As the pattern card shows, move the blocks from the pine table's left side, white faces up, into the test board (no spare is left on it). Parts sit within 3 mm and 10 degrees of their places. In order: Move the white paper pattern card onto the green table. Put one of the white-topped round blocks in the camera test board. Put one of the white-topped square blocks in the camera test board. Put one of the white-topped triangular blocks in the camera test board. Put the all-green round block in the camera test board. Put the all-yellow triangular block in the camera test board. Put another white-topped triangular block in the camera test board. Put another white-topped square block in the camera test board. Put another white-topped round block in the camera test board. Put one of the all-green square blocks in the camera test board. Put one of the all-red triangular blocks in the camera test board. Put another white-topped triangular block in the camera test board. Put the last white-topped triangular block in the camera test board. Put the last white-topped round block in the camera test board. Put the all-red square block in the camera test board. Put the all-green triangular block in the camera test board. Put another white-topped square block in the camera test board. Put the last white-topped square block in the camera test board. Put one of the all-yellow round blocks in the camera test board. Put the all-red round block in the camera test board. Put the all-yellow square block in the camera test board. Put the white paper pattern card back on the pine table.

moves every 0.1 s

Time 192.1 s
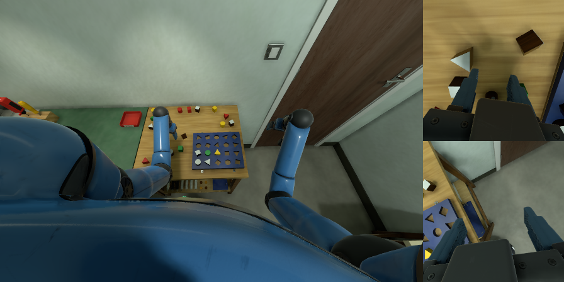C560 R590654356512590542597500474094e567645266 L435699372500600500598500482048e449646293

L459501514501495500500
L468504510500496500500
L480504506500498501500
L492501502500499501500
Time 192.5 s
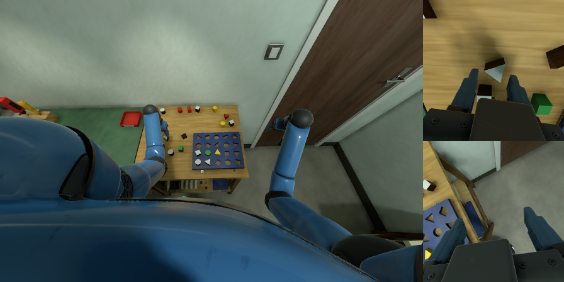C560 R590654355512590542597500474094e567645266 L423701376500600500599500487048e443643299

hold
L501499500
hold
hold
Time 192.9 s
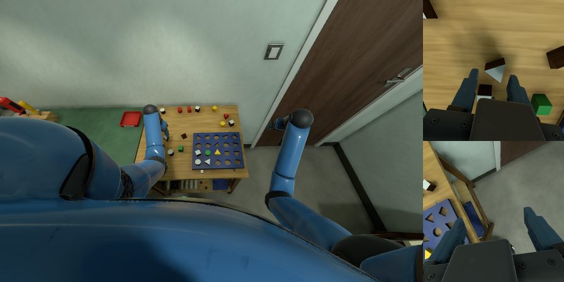C560 R590654356512590542597500474094e567645266 L423701376500600500599500487048e443643299

L500513500
L501524500
L501521500
L500512501
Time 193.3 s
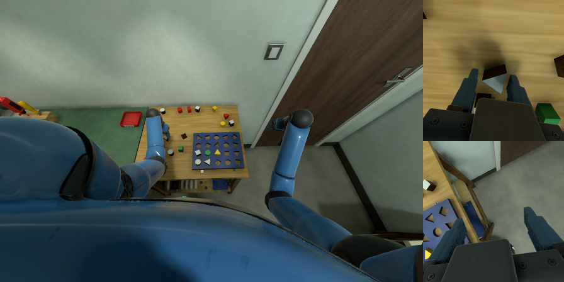C560 R590654355512590542597500474094e567645266 L423709376500600500599500487048e443642300

L500505500
hold
L500500499500500500460
L500500499500500500460
L500499500500500500460
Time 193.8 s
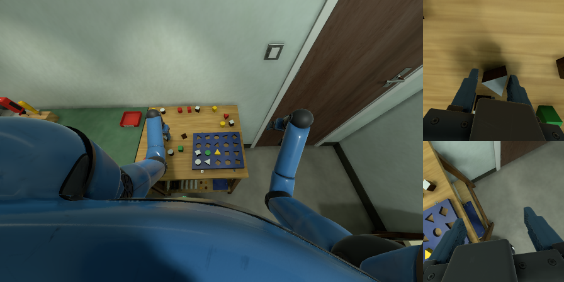C560 R590654356512590542597500474094e567645266 L423710377500600500599500487048e443642300

hold
hold
L500500500500500500464
L501497499
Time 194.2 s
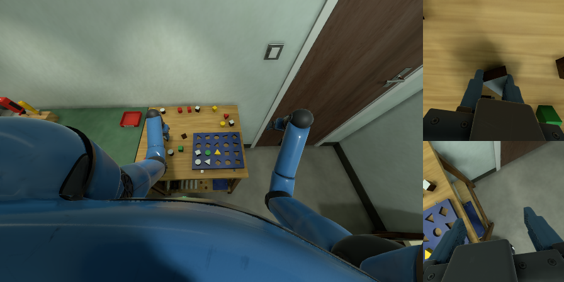C560 R590654356512590542597500474094e567645266 L423709377500600500599500487033e443642300

L505484499
L511471498500499500500
L525468496500497500500
L539473493500495500500
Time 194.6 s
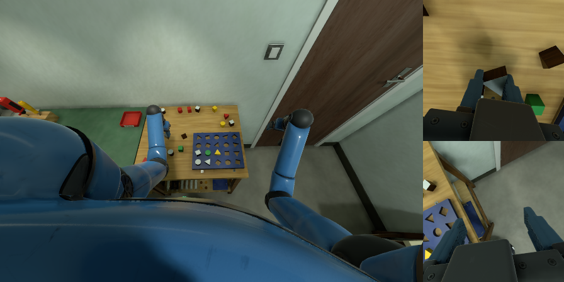C560 R590654355512590542597500474094e567645266 L429699376500600500599500490033e446644297

L547484491500495500500
L550494491500495499500
L552498491500494499500
L552500491499494500500
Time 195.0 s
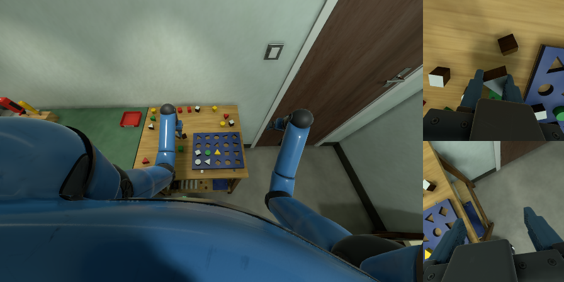C560 R590654356512590542597500474094e567645266 L451695372500600501600500498033e453646292

L551500492499495500500
L552500491500495499500
L552500491500494499500
L552500491500494499500
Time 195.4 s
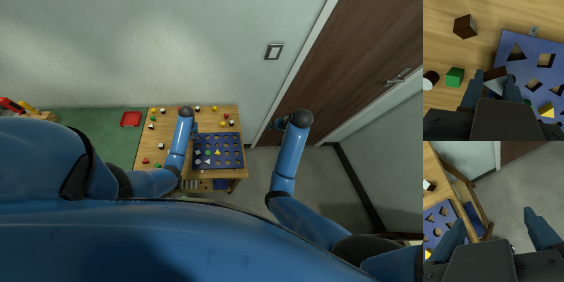C560 R590654356512590542597500474094e567645266 L474695368499600500600501507033e459647290

L552500492500495499500
L551500492500495499500
L551500491500495500500
L549502491500495500500
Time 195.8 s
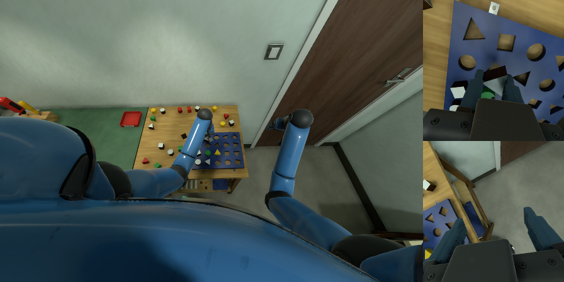C560 R590654356512590542597500474094e567645266 L494695364500600500599500514033e467646291

L540506493500495499500
L529509495500497499500
L515506498
L504502499
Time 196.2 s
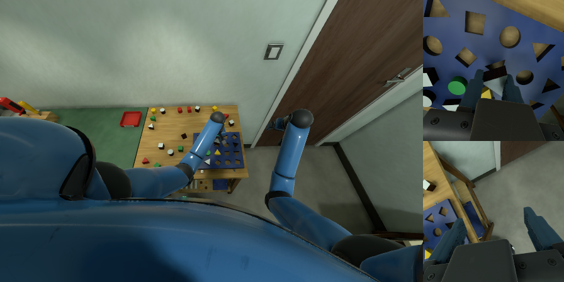C560 R590654356512590542597500474094e566645266 L510698362500600500598500520033e471644292

hold
hold
hold
hold
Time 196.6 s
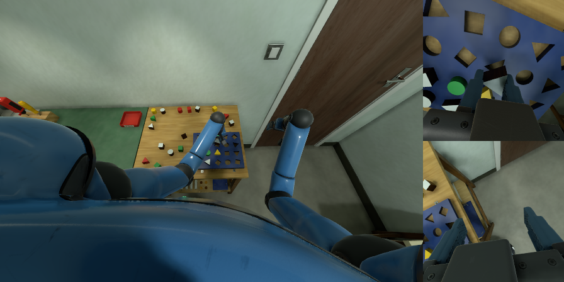C560 R590654356512590542597500474094e567645266 L510698362500600500598500520033e472644292

L500508501499499500500
L500516501
L500515500
L500512500
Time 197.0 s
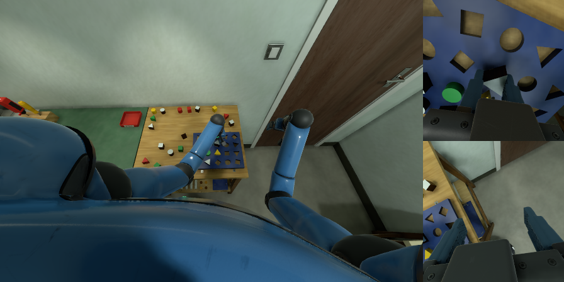C560 R590654355512590542597500474094e567645266 L510703362500600499598500520033e472644292

L500511500
L500510500
L500505500
hold
hold
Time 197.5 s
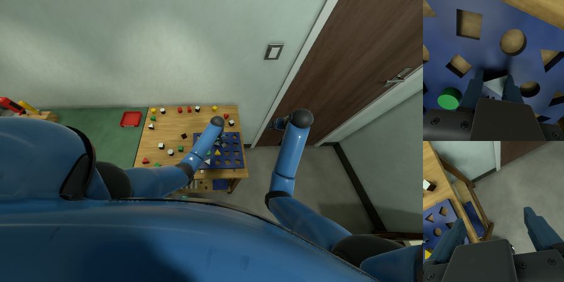C560 R590654356512590542597500474094e567645266 L510707362500600499598500520033e472644293

L500501500499500500510
L500501499499500500507
hold
L500500500
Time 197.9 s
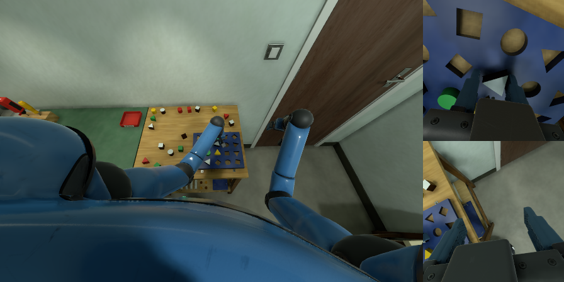C560 R590654356512590542597500474094e567645266 L510708362500600498598500520043e472644293

L499491501
L497476500
L484474499500501500500
L464487498501503500500
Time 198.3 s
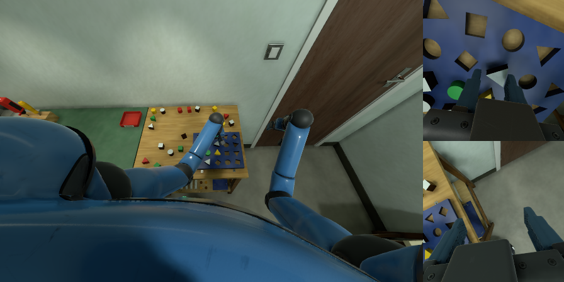C560 R590654356512590542597500474094e566645266 L507700362500600499598500520040e470645292

L449498498500504500503
L444500499500504500500
L445500498500503501500
L446501498500503501500
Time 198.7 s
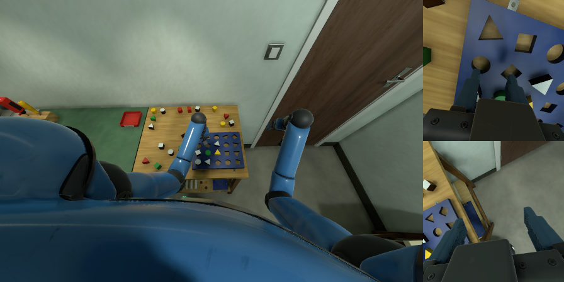C560 R590654356512590542597500474094e567645266 L484699361500600499599500514043e461648285

L446500499500504501500
L446500498500504501500
L446500498500503500500
L446500498500503500500
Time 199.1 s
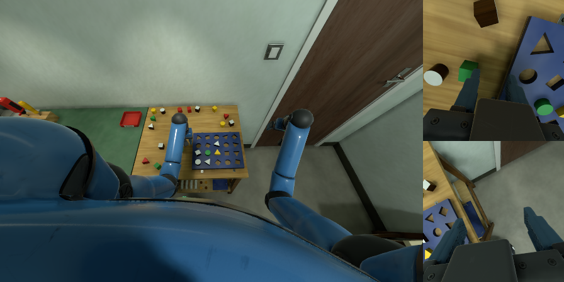C560 R590654356511590542597500474094e566645266 L463699361500600499600500509043e455650282

L445500499500504501500
L445500499501504501500
L446500499501503501500
L446500498500503501500
